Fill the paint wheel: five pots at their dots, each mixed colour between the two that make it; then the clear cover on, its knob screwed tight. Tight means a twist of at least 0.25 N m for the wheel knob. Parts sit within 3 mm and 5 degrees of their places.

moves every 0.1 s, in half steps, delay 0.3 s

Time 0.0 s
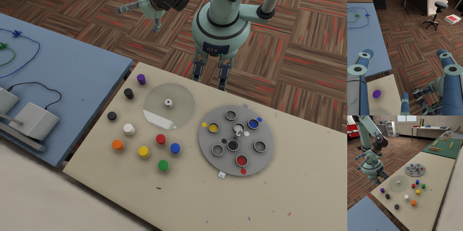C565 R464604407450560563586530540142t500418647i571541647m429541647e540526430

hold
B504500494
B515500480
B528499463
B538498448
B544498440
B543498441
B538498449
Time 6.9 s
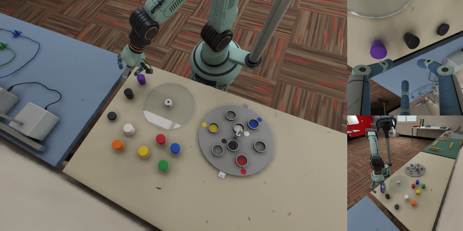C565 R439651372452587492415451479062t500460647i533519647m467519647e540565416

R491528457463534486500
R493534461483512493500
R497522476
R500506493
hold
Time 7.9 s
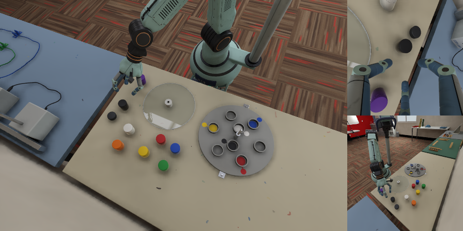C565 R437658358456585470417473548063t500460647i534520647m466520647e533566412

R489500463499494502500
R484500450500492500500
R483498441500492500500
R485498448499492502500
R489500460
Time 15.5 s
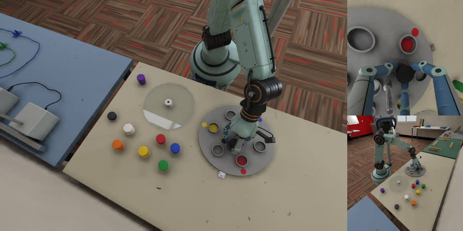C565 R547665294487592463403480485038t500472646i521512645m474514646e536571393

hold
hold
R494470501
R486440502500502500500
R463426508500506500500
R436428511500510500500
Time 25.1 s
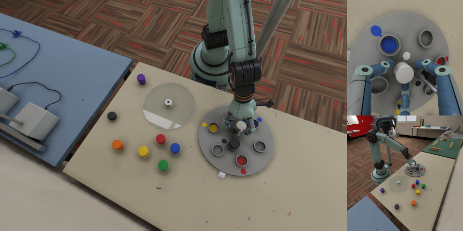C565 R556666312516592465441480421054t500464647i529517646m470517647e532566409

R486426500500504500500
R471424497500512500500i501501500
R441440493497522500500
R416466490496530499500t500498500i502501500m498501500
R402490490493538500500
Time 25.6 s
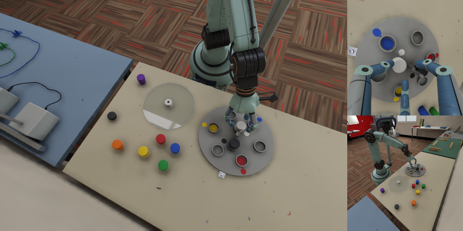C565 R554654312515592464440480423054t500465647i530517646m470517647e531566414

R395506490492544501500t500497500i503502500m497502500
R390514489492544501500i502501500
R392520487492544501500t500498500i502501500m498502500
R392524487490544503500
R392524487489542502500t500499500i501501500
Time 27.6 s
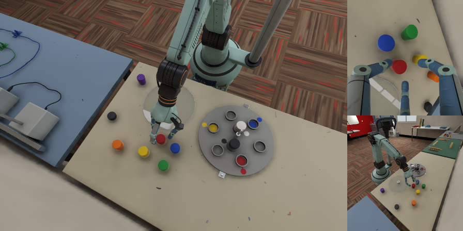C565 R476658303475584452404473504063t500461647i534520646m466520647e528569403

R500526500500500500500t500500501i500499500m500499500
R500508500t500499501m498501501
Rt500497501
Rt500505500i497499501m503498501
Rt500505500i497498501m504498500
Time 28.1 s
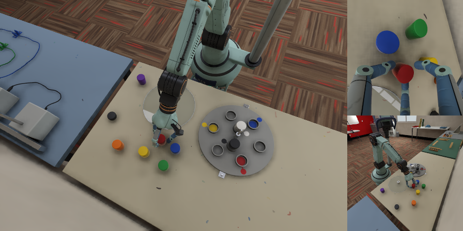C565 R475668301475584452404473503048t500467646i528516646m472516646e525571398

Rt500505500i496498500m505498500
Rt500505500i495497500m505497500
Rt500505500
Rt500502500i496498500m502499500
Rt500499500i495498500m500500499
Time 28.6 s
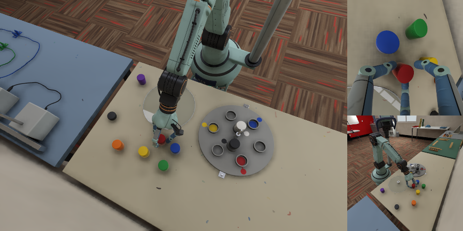C565 R476668301475584452404473503044t500471647i526515647m474515647e525571398

Ri495498500
Rt500502499i499499499m502498499
Rt500508498i494496497m509495498
Rt500512496i489494494m514492495
R500496500i489494495m513492495
R504476498i489494495
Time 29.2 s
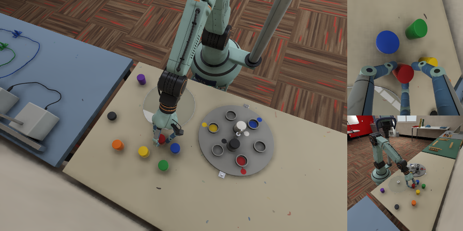C565 R475668301475584452404473503038t500472647i521512647m475515647e525571398

R513454495500496500500m512490494
R541440490502490501500t500510496m513490494
R570434481502484501500t500511496
R594446473503476500500
R608464468504468498500t500512495i488494495m515489493
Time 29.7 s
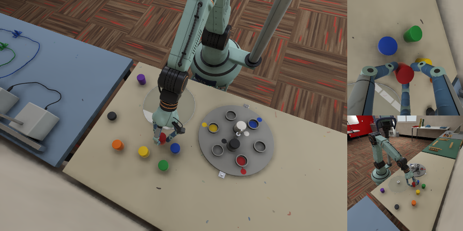C565 R478661300475584452404473501034t500474647i519511645m477514646e526570400

R615478466504464498500t500514495i487493494m517488492
R615486466504466498500
R619494466505464496500
R617498465505464496500
R617504465504464498500
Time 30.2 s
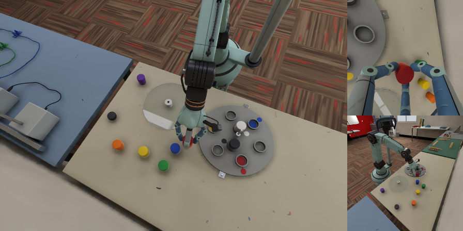C565 R506650293488586450407472475033t500474646i518511645m477514646e530568405

R619508466504464498500
R616520467504468498500
R605530469501474498500
R575542480501482498500
R542544488500490497500i488494495m517487491
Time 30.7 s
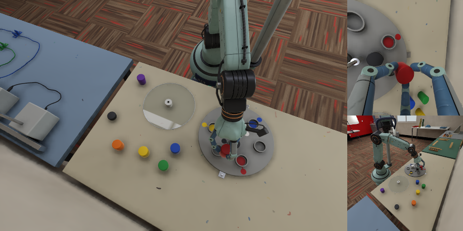C565 R538650284505588453420475446033t500474647i518511645m477514646e532570398

R516530494
hold
R502502501500500500500
hold
R500500500
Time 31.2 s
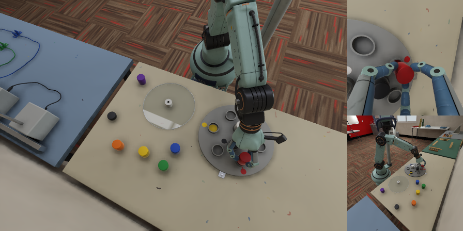C565 R552659279511588454426476437033t500474647i518511645m477514646e535573389

hold
R501504498504500501500
R504508498512500501500
R505510496513500502500
R504510498509500501500
R501510498
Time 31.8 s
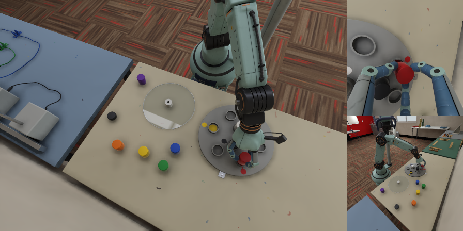C565 R553659280510589455426477437033t500474647i518511645m477514646e535574388

R500510500t500514494i489495496m517486491
R500510500
R500510500
R499512502
R499510502
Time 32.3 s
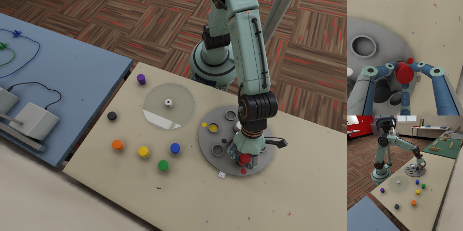C565 R553662279510592461426480435033t500474647i518511645m477514646e536576384

R500508500t500512495i490495496m515488492
R500506500t500506498i495498498m507494497
Rt500499500i501500500m499500500
R500500500t500498500i502501500m498501500
Rt500496500i504502500m496502500
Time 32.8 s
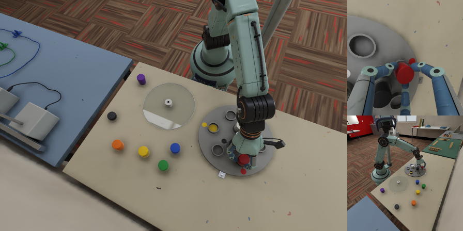C565 R553665279510592461426480435033t500475646i518511646m477514646e536576384

Rt500492500i510506500m493504500
Ri509505501m493503500
Rm497501500
Rt500499500
Ri502500500
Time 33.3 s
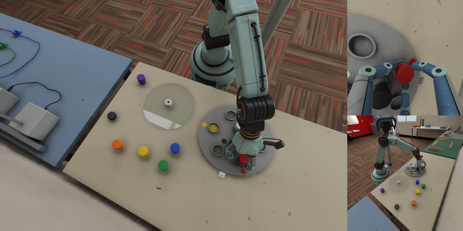C565 R553665279510592461426480435044t500469647i523514646m473517647e536576383

Ri501500500
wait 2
R493474500
R482448502500504500500
R451438507500510500500
R422444511500516500500i501501500
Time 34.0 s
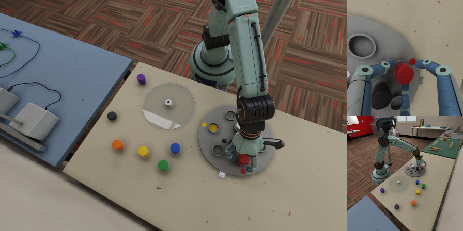C565 R553665279510592461426480435054t500465647i530517647m470518647e536576383

R400460513497524500500
R389478512494530501500t500498500i502501500m498501500
R388490514492530501500i502501500
R385496514492532501500t500496500i503502500m497501500
R384502516492532501500
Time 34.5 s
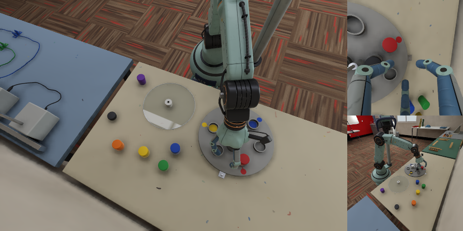C565 R534651282504591458417479448055t500465647i531518647m470518647e532573391

R385506514492532504500i502501500m498501500
R385506514492532504500t500499500
R385508514492532504500m499501500
R384512516492530504500
R385514514492528504500
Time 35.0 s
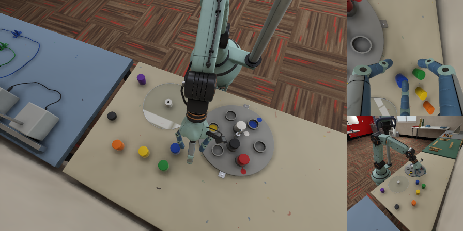C565 R502651285490587452406476476062t500461647i534520647m466519647e529571396

R388516514495526504500
R392518512496524502500
R415522509499516502500
R444524507500510503500
R472516502
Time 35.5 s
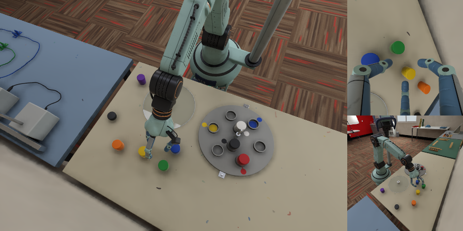C565 R470654289475584451404473502063t500460647i534520647m466520647e524573394

hold
R499502502500502500500
hold
R500500500500500500500
hold
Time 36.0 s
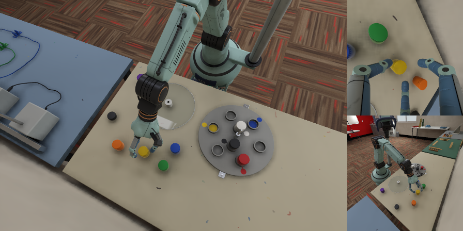C565 R459658291472584453404472509063t500460647i534520647m466520647e519576390

hold
R499520494t500501500i499499500m501499500
R497540490t500505499i495497499m505497499
R497548490t500504500i496498500m504498500
R500542497t500505499i495497499m506497499
R500524500t500500501i500500501m500500501
Rt500500501
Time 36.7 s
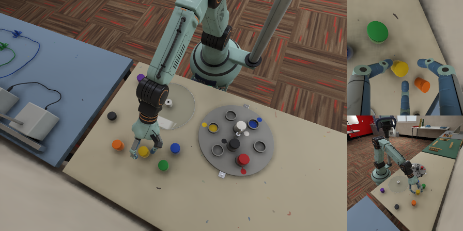C565 R459662290472584453404473509060t500462647i533519646m467519646e518577388

Rm499500500
Rt500506500i495497500m505497500
Rm505497500
Rt500507499
Rt500506500i495497500m505497500
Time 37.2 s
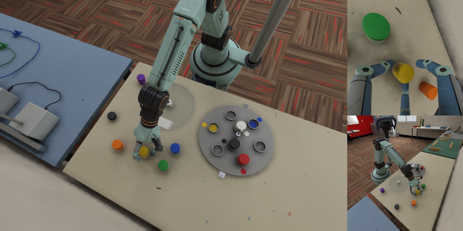C565 R459668289472584453404473509054t500465647i531518647m470517647e517579386

Rt500506500i495497500m505497500
Rt500501500i495497500m501499500
Rt500499499i498499499
Rt500507497i494496497m508495496
Rt500513496i488493495m515491494
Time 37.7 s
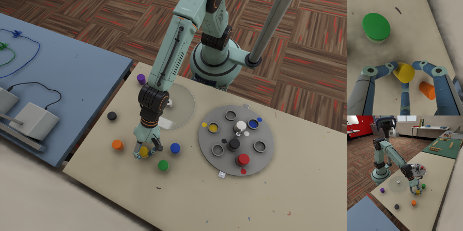C565 R459668289472584453404473509039t500473647i523513647m476515647e517579386

Rt500516494i485491492m519489491
Ri486492493m517488492
R502496501m516487492
R506482502i487493494
R517464504500498500500
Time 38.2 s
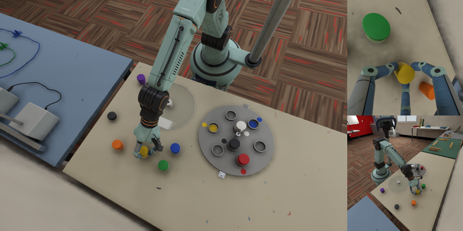C565 R459668289472584453404473509034t500475646i520511645m478515646e517579386

R546452515500494500500
R575450526501490498500
R592458533503488500500
R600470536504486498500
R607476536505484496500i487493495m516486492
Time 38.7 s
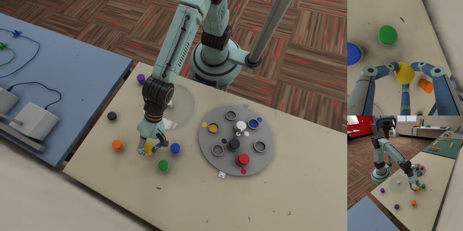C565 R466660291473584452404473506034t500475646i520511645m477515646e520575390

R607482536505482496500
R608486537507482497500
R607488539507482497500
R607492536505480496500
R607500536505478496500
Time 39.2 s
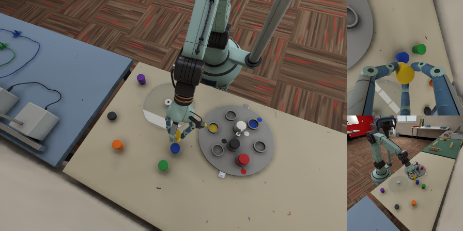C565 R494652301481585452404474492034t500475646i519512645m477514646e530567407

R604512536504476498500
R594524534504478498500
R564534523501486498500i489493495m516485492
R535540510501492498500
R515528503
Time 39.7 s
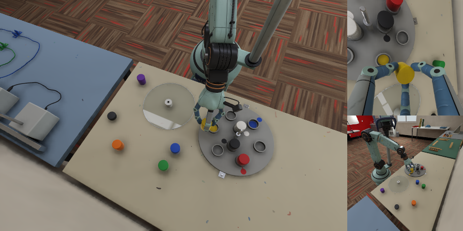C565 R523653311491587452407475472034t500475646i519512645m477514647e533564420

hold
hold
hold
hold
R501504498506498499500
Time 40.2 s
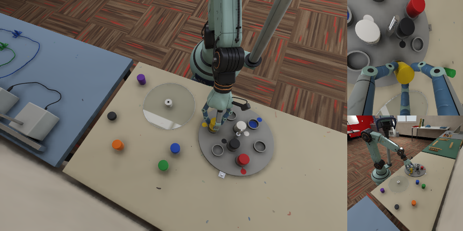C565 R530659314494588452409476467034t500475646i519512645m476514647e532565421

R501508498513498499500
R501512496513500499500
R500510497508500499500
R500510500503500500500
R500510500i490493495m516485491
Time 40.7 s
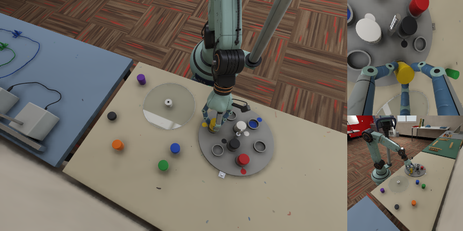C565 R530660313495590458409478465034t500475646i519512645m476514647e532565418

R500510500
R500510500
R500512500t499514494i491493496
R500512500
R500510500t499512496i493494497m514488493
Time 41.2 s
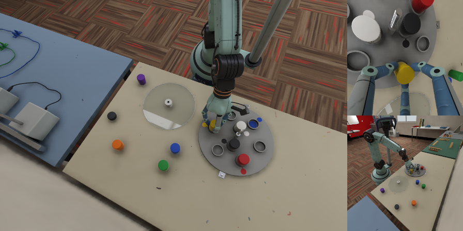C565 R530663313495591460409479465034t500475646i519511645m476513647e532565415

Rt500505499i497498499m506495498
Rt500499500i500501500m499500500
Rt500498500i502502500m497501501
Rt500496499i503503500m495502500
Rt500492499i509506500m491504500
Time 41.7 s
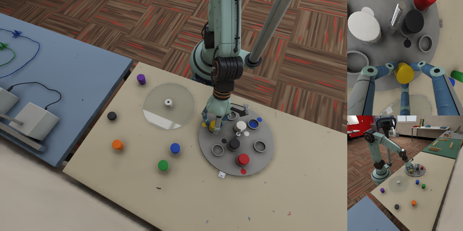C565 R530666313495591460409479465035t500473647i520511646m477514647e532565414

Rm490505500
Rt500496500m493503500
Rm499500500
Rm502499500
hold
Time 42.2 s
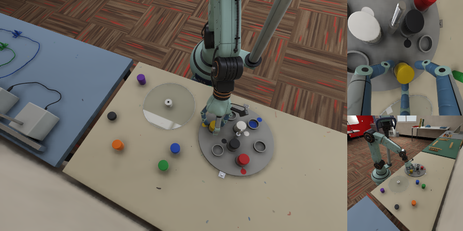C565 R530666313495591460409479465054t500465646i528517646m468518647e532565414

Ri501500500
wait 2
R498482499
R494458498500502500500
R483444493497504500500
R468442483496508499500t500497500i503501500m498501500
R443458470493512500500
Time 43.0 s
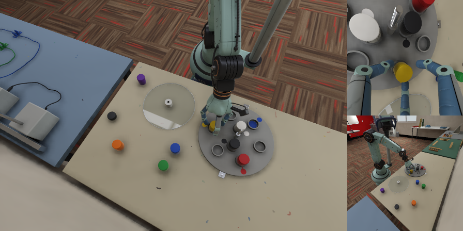C565 R530663313495591460409479465054t500465646i530518646m469518646e532565415

R423482460490516503500t500496500i504502500m496502500
R413504456488516504500m497502500
R412516455485516504500
R409522456487516505500
R412524458492516504500
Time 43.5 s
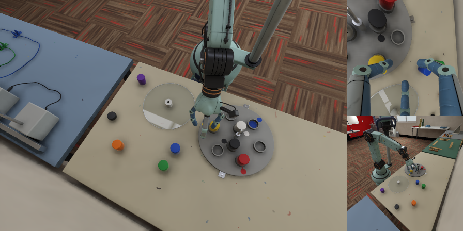C565 R515652306490589455406477476061t500461646i534519646m467519646e532565415

R429518465495512504500
R446514472496508502500
R470508484
R489504495499502502500
hold
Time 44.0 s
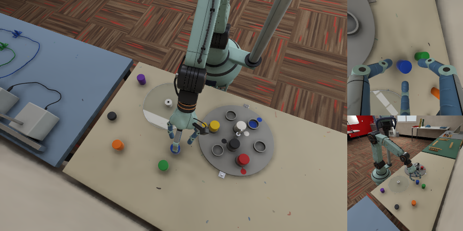C565 R493657295482585450404474490064t500460646i535520646m466520646e529569403

hold
hold
R497520493500502500500t500502500i498499500m502499500
R495540489t500503500i497498500m504498500
R497546490t500504500
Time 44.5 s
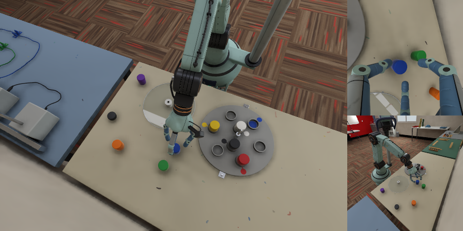C565 R491658293481584449404473492064t500460646i535520646m466520646e528570400

R500540497t500502500i497499500
R502524501t500507498i491495498m509495497
R500508500t500502500i498499500m503498500
Rt500506499i493496499m508495498
Rt500502501i498499501m501499501
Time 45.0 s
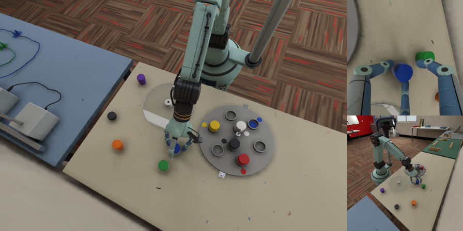C565 R490667292480584450404473493056t500464646i531518646m469518646e526572395

Rt500503501i498499501m502499501
Rt500502501i498499501m501499501
Rt500504501i497498501m503498501
Rt500505500i496498500m503498500
Rt500499500i496498500m499500500
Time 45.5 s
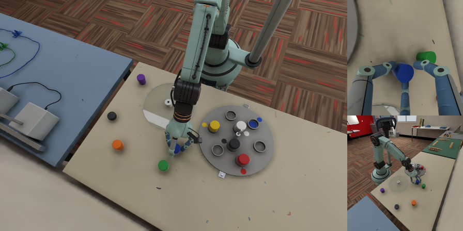C565 R490668292480584449404473493043t500470646i525515646m475514646e526572395

Ri498499500
Rt500507498i494497498m507495498
Rt500513496i489493495m514492495
Ri489493495
hold
R500496500i489494495m512491494
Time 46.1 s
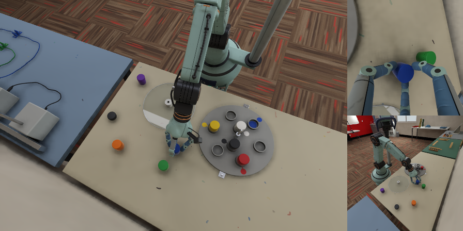C565 R490668292480584449404473493037t500473647i521512646m477513647e526572395

R504478501t500511496
R514454505500498500500m513491494
R540434513500494500500m513491494
R568426521501488498500t500512496m513490494
R591434527503484500500t500513495i488494495m514490493
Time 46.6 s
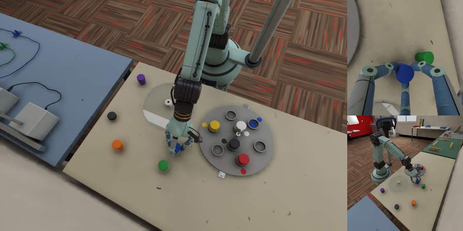C565 R491664292480584449404473492034t500473647i520511645m478514646e527571396

R603448531503482500500t500514495i487493494m516489492
R611460534504478498500m516488492
R612466535504476498500i487493494
R615470534507476497500
R617476536507474497500
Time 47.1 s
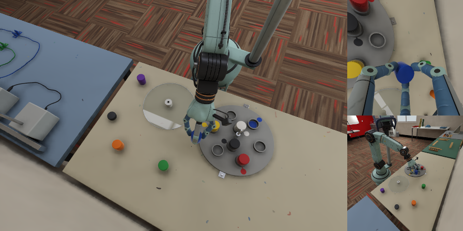C565 R513648299487585448406473480034t500474647i519511645m478514646e532566411

R618484537506472499500
R615490534504472498500
R618504534504470498500
R612522535506470499500
R594548529504476498500
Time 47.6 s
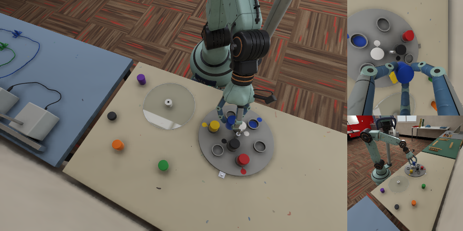C565 R544641309499587450413474457034t500474647i519511645m478514646e530565422

R574572523502480497500
R544574514501488498500
R520566507501494498500
R507538505
R500514503t500514494i488494495m516487491
